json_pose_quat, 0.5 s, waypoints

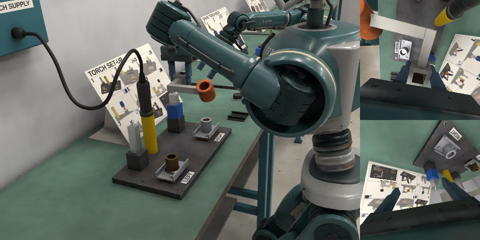R 411 -240 1071, 47 40 -79, -64 77 0, 108. L 439 -87 1082, -1 0 -100, 100 -3 -1, 45. Base. Camera -48 914 1460, 41 -81 -42, -91 -42 -7
{"right": {"position": [0.411, -0.240, 1.071], "rotation": [0.307, -0.322, 0.888, 0.112], "gripper": 0.108}, "left": {"position": [0.439, -0.087, 1.082], "rotation": [0.003, -0.716, -0.698, 0.002], "gripper": 0.045}, "base": [0.000, 0.000, 0.000]}

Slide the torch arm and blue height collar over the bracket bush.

{"left": {"position": [0.482, -0.099, 1.069], "rotation": [0.003, -0.716, -0.698, 0.001], "gripper": 0.035}}
